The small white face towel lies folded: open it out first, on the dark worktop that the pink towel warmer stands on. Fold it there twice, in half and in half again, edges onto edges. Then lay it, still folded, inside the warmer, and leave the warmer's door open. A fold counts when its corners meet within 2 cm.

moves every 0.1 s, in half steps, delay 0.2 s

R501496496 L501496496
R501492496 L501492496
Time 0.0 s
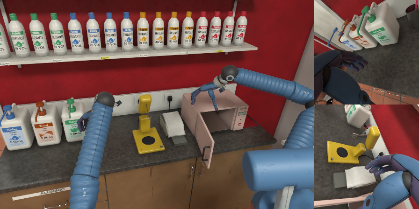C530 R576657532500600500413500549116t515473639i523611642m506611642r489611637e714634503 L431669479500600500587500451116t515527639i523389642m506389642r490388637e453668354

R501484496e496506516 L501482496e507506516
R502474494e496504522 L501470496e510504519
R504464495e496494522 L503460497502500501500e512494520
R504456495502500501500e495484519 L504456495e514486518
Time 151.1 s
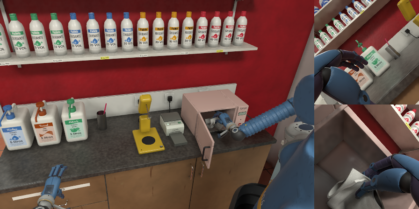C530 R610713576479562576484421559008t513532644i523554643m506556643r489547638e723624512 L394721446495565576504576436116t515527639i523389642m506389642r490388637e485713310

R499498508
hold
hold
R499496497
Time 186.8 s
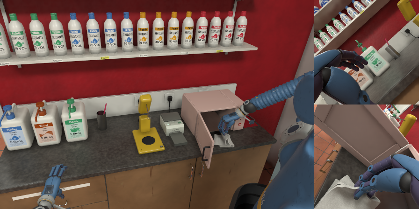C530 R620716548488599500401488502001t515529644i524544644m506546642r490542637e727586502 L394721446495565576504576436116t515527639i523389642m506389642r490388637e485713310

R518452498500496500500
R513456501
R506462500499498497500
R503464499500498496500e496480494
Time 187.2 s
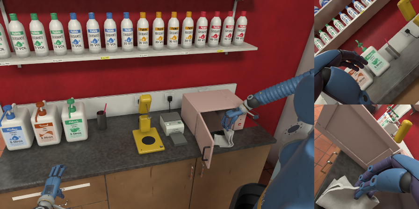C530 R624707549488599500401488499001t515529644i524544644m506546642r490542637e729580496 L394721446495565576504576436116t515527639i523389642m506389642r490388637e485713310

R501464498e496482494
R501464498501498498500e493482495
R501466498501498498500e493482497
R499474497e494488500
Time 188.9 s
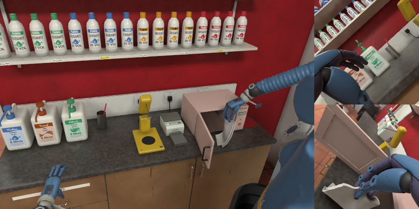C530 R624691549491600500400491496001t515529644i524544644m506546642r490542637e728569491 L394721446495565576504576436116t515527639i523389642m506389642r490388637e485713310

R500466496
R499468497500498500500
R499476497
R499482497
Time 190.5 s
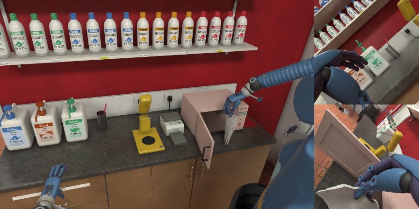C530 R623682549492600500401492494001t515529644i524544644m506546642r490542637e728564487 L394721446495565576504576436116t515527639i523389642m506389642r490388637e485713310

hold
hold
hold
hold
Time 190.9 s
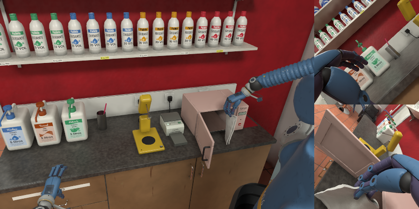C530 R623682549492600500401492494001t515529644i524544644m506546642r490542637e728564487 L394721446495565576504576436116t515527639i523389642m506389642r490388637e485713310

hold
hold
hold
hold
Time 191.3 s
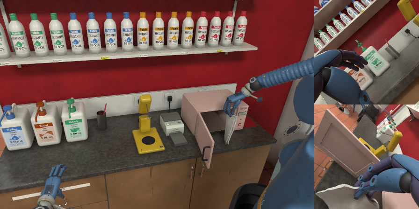C530 R623682549492600500401492494001t515529644i524544644m506546642r490542637e728564487 L394721446495565576504576436116t515527639i523389642m506389642r490388637e485713310

hold
hold
hold
hold
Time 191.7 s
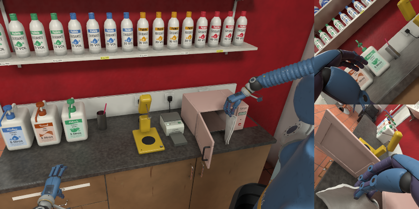C530 R623682549492600500401492494001t515529644i524544644m506546642r490542637e728564487 L394721446495565576504576436116t515527639i523389642m506389642r490388637e485713310

hold
hold
hold
hold
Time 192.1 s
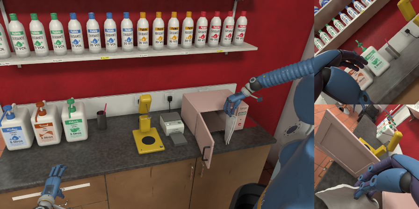C530 R623682549492600500401492494001t515529644i524544644m506546642r490542637e728564487 L394721446495565576504576436116t515527639i523389642m506389642r490388637e485713310

hold
hold
hold
hold
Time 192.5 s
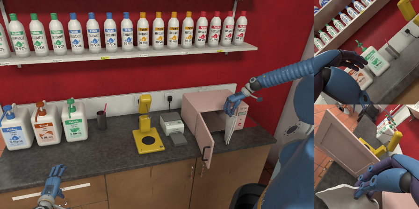C530 R623682549492600500401492494001t515529644i524544644m506546642r490542637e728564487 L394721446495565576504576436116t515527639i523389642m506389642r490388637e485713310

hold
R503500497500498500500
R507508498499496502500
R513516501499492502500
R518524503501490503500e515540512
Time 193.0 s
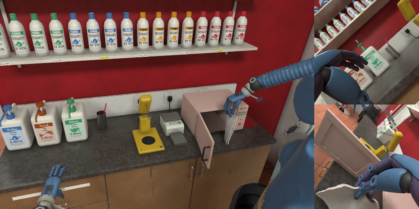C530 R624683549491600499401491493001t515529644i524544644m506546642r490542637e728565488 L394721446495565576504576436116t515527639i523389642m506389642r490388637e485713310

R524530505500490504500
R528530506500490504500
R534528507500490506500
R536528507500488506500
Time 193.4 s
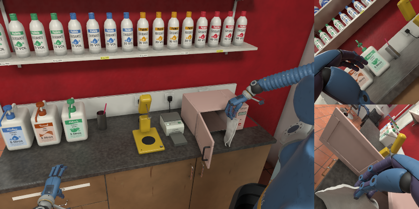C530 R628689551488599498402488486001t515529644i524544644m506546642r490542637e732573489 L394721446495565576504576436116t515527639i523389642m506389642r490388637e485713310

R538530506497488507500
R539530509497490507500
R538530508499490508500
R538530508500490506500
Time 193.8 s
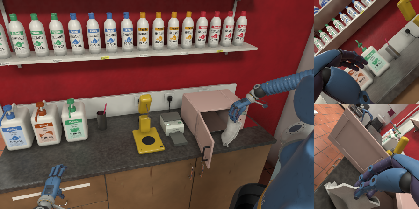C530 R636696553483598496404482478001t515530644i524544644m506546642r490542637e736581489 L394721446495565576504576436116t515527639i523389642m506389642r490388637e485713310

R538528508499492504500
R538528506499496502500
R536528506499498502500e507530505
R536528507e507530505
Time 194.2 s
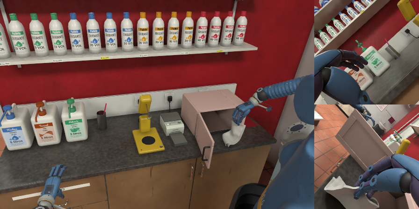C530 R643703555479598494406479473001t515530644i524544644m506546642r490542637e738587490 L394721446495565576504576436116t515527639i523389642m506389642r490388637e485713310

R536528507499498502500e503526508
R534526507e501520509
R526520504499500502500e499516508
R518512503501500503500e497512507
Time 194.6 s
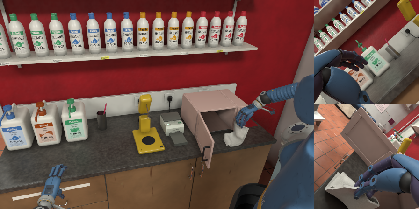C530 R650710557478597493407477472001t515530644i524544644m506546642r490542637e739592490 L394721446495565576504576436116t515527639i523389642m506389642r490388637e485713310

R509504499e498508506
hold
hold
hold
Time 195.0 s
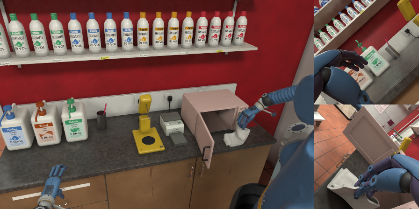C530 R653712558477597493407476472001t515530644i524544644m506546642r490542637e739593490 L394721446495565576504576436116t515527639i523389642m506389642r490388637e485713310

hold
R507498498
R515502499
R525508501
R535514505
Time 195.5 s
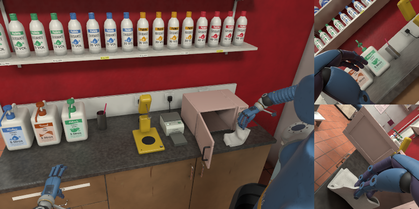C530 R653712558477597493407476472001t515530644i524544644m506546642r490542637e739593490 L394721446495565576504576436116t515527639i523389642m506389642r490388637e485713310

R540516507
R540518507
R535520505m500496499
R529522503501500498500
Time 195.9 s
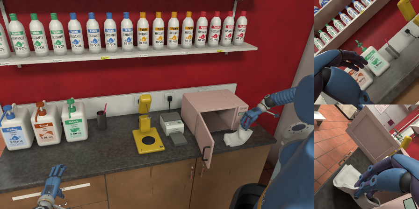C530 R660716560477597493407476472000t515530644i524544644m506546642r490542637e740594490 L394721446495565576504576436116t515527639i523389642m506389642r490388637e485713310

R525522503501500496500
R521522502
R521524502501500496500e495520513
R521524502
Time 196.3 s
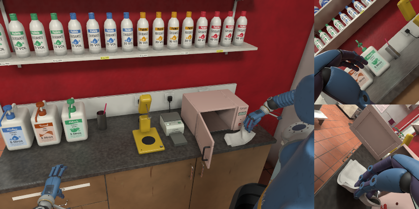C530 R666721561478597494407477472000t515530644i524544644m506545642r490542637e739596492 L394721446495565576504576436116t515527639i523389642m506389642r490388637e485713310

R521522502501500498500
R519520501501500498500
R514514501
R509508499501500498500
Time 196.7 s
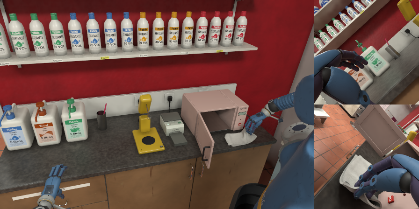C530 R671727562479598494406478472000t515530644i524544644m506545642r490542637e739599493 L394721446495565576504576436116t515527639i523389642m506389642r490388637e485714310

R505502498
hold
hold
hold
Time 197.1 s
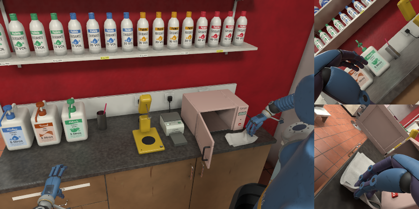C530 R672729562480598494406479472000t515530644i524544644m506545642r490542637e739599494 L394721446495565576504576436116t515527639i523389642m506389642r490388637e485714310

R501496498t500509500i498494497m500499499r500502500
R503496499t500499501i499506499m500509500r499510501
R504498500499500502500t500488501i500518500m500518500r500525502
R505498498t500483500i499522499m499515499r500520500
R507498498499500502500t500485499i499519499m500515500r501512498
R507498498499500502500r500507499
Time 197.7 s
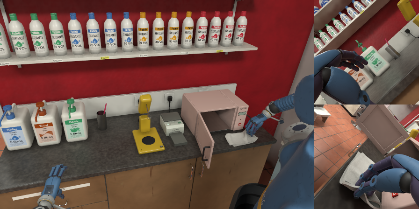C530 R673729563480598494406479472017t515524645i524555643m506558642r489559639e739600494 L394721446495565576504576436116t515527639i523389642m506389642r490388637e485714310

R506498500t500498500
R506498500501500503500m500502500
R507498498
R507498498
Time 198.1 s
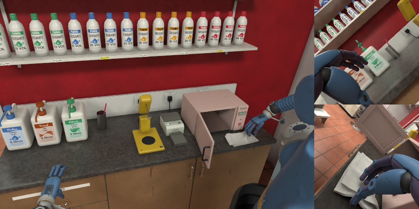C530 R674730563479597493407478472040t515514644i523569642m506569642r489569638e739601494 L394721446495565576504576436116t515527639i523389642m506389642r490388637e485714310

R513498501501500492500
R516498502504500484500
R518496503506500479500
R521496502507500477500
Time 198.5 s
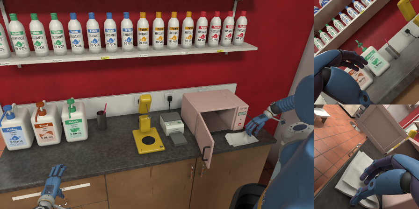C530 R676730564480598494406479472041t515514644i523569642m506569642r489569638e739600494 L394721446495565576504576436116t515527639i523389642m506389642r490388637e485714310

R521496502507500477500
R523498502506500479500
R523496502505500483500
R521492502505502487500e495488502
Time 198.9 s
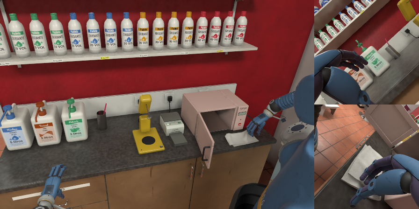C530 R681731565497600499404497472041t515514644i523569642m506569642r489569638e735592495 L394721446495565576504576436116t515527639i523389642m506389642r490388637e485714310

R514482501504510491500e500486494
R508474497502518494500
R497466490501528496500
R488460487501536498500
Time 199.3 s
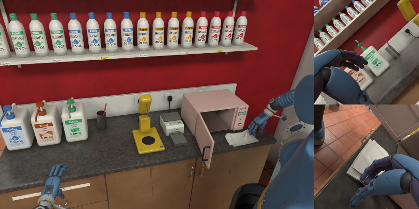C530 R685729566506600501403506476041t515514644i523569642m506569642r489569638e735588493 L394721446495565576504576436116t515527639i523389642m506389642r490388637e485714310

R486458486500538500500
R484462485499538502500
R482468486501540503500
R480476486502540501500
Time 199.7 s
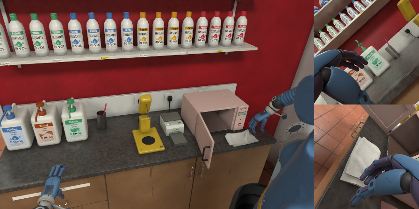C530 R683722564508600500400508501041t515514644i523569642m506569642r489569638e736579488 L394721446495565576504576436116t515527639i523389642m506389642r490388637e485714310

R479484483502538501500
R478486485501538503500
R479490483501538503500
R477494482502538501500
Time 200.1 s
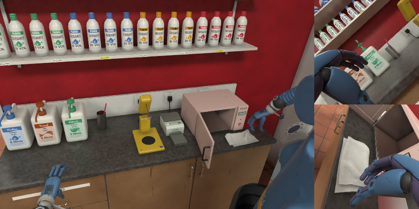C530 R679718561507600498405507529041t515514644i523569642m506569642r489569638e735572485 L394721446495565576504576436116t515527639i523389642m506389642r490388637e485714310

R477496482502538501500
R474496484502540501500
R474496484502540501500
R475496482502538501500
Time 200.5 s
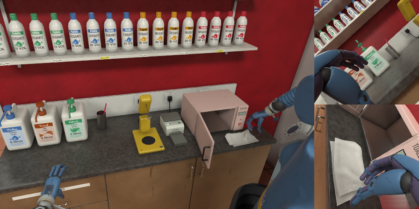C530 R674717558505600497417506555041t515514644i523569642m506569642r489569638e731567485 L394721446495565576504576436116t515527639i523389642m506389642r490388637e485714310

R475496482501538503500
R475496482501538503500
R475496482502538501500e472488521
R474496484502538501500e468486526
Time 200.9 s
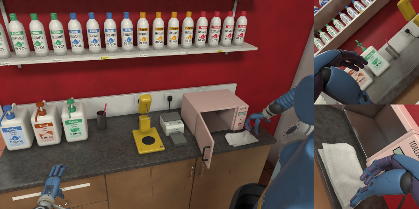C530 R668717555503600496436505576041t515514644i523569642m506569642r489569638e728563486 L394721446495565576504576436116t515527639i523389642m506389642r490388637e485714310

R474496484502538501500e473492524
R476496484500536500500e481500521
R482498485500528500500e485502518
R489496489502518501500
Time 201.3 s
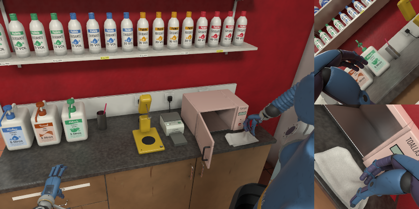C530 R662717552502600497459504591041t515514644i523569642m506569642r489569638e723560490 L394722446495565576504576436116t515527639i523389642m506389642r490388637e485713310

hold
R499496497500502500500
hold
hold
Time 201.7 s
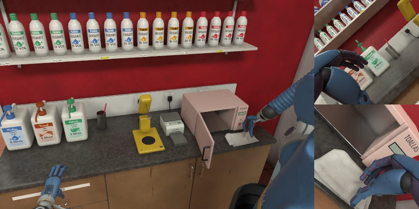C530 R660717550501600497470503595041t515514644i523569642m506569642r489569638e722561491 L394721446495565576504576436116t515527639i523389642m506389642r490388637e485714310

hold
R495506496
R487520495
R474542494
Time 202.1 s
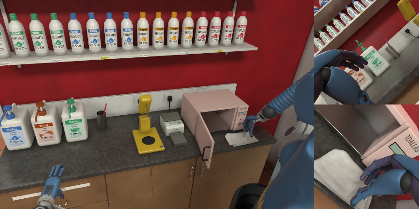C530 R660718550501600496470504595041t515514644i523569642m506569642r489569638e722561492 L394721446495565576504576436116t515527639i523389642m506389642r490388637e485714310

R468558494
R474552494
R487534495
R496520494
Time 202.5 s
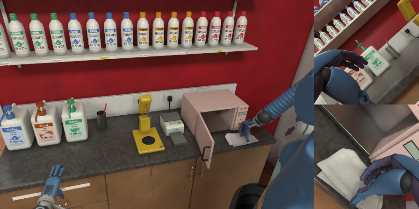C530 R654729550501600496470504595041t515514644i523569642m506569642r489569638e722572499 L394722446495565576504576436116t515527639i523389642m506389642r490388637e485714310

R498514495
R500508496
R501504498i500499500
R501502498
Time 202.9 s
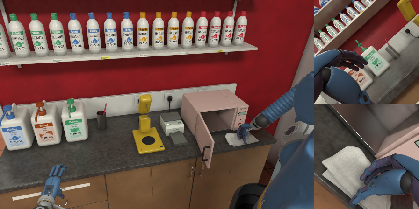C530 R654733549501600497470504595041t515514644i523569642m506569642r489569638e722576501 L394721445495565576504576436116t515527639i523389642m506389642r490388637e485714310

hold
Ri501500501
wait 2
R500498496
R500496496
Rm500501501
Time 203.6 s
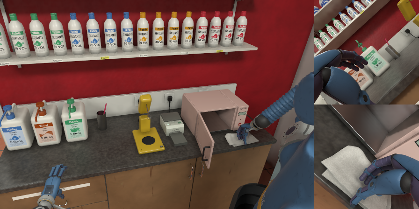C530 R654733550501600497470503595040t515514644i523568642m506568642r489569638e722576501 L394721446495565576504576436116t515527639i523389642m506389642r490388637e485714310

R501494498
hold
Ri500501500m499501501
hold
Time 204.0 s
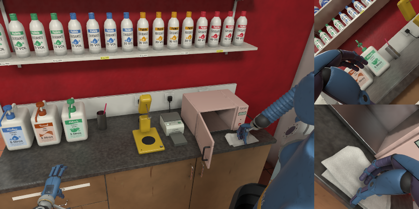C530 R654732550501600497470504595040t515514644i523569642m506569643r489569638e722576501 L394721446495565576504576436116t515527639i523389642m506389642r490388637e485714310

hold
Rt500503500i500496500m500496500r500496500
Rt500504500i500495500m501494499r500494500
Rt500504500i500495500m501494499
Rt500505500i500494500m500494500r500494500
Rt500505500i500495500m500495500r500494500
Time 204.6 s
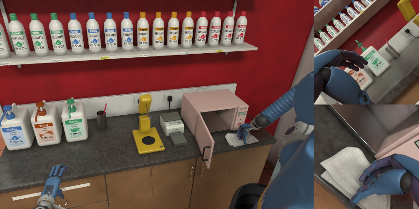C530 R653732550501600497470504595032t515517644i523564642m506564642r489564638e722576501 L394721446495565576504576436116t515527639i523389642m506389642r490388637e485714310

Rt500505500i500494500m500495500r500494500
Rt500505500i500494500m500494500r500494500
Rt500505500i500494500m500495500r500494500
Rt500505500i500494500m500495500r500494500
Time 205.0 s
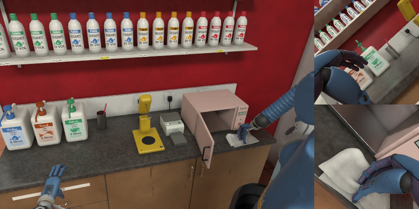C530 R654732550501600496470504595021t515522644i523558643m506558642r489557638e722576501 L394721446495565576504576436116t515527639i523389642m506389642r490388637e485714310

Rt500505500i500494500m500494500r500494499
Rt500505500i500494500m500494500r500494499
Rt500504500i500494500m500494500r500494500
Rt500504499i500493499m500494499r500495500
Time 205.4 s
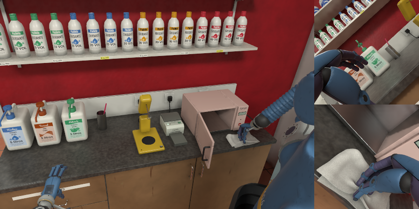C530 R654732550501600496470504595009t515527644i523551643m506551643r489549637e722576501 L394721446495565576504576436116t515527639i523389642m506389642r490388637e485714310

Rt500504499i500493499m500494499r500495500
Ri499493499m500494499r500496500
Rt499500500i499498499m500493499
Rt500503500i498496498m499498498
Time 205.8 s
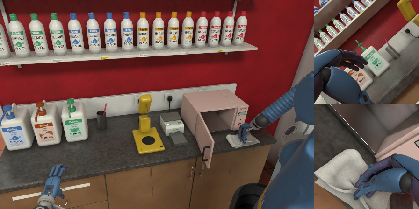C530 R654732550501600496470504595004t515528644i524546643m507547643r489543637e722576501 L394721446495565576504576436116t515527639i523389642m506389642r490388637e485714310

Rt500508500i498494497m499497498
Rt501514500i498492497m499497498
Rm500496498
hold
Rt501513499
hold
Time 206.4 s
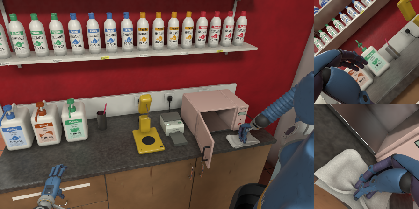C530 R654732550501600496470504595002t515528644i524545643m506546643r489542638e722576501 L394721446495565576504576436116t515527639i523389642m506389642r490388637e485714310

hold
R500496500
hold
R500498500
hold
R500496500
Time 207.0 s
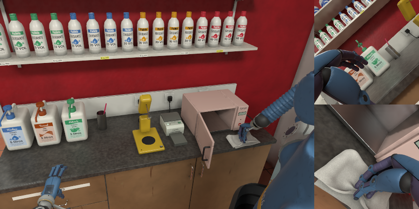C530 R653732550501600496470504595002t515528644i524545643m506546643r489542638e722576501 L394721446495565576504576436116t515527639i523389642m506389642r490388637e485714310

R500496500
R500498500
R500498500
R500496500
R500496500
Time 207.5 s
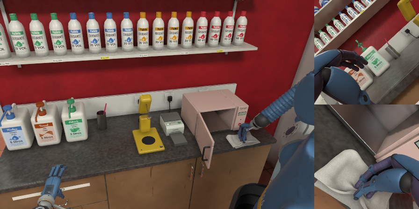C530 R653732550501600496470504595002t515528644i524545643m506546643r489542638e722576501 L394721446495565576504576436116t515527639i523389642m506389642r490388637e485714310

hold
R500498500
hold
R500496500
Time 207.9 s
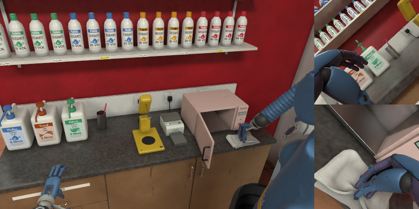C530 R653732551501600496470504595002t515528644i524545643m506546643r489542638e722576501 L394721446495565576504576436116t515527639i523389642m506389642r490388637e485714310

hold
hold
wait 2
R500492500
R499484504
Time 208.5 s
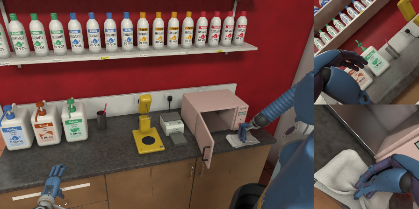C530 R653732551501600496470504595002t515528644i524545643m506546643r489542638e721576501 L394721446495565576504576436116t515527639i523389642m506389642r490388637e485714310

R497472507
R496464509e486472499
R496458509
R496460509
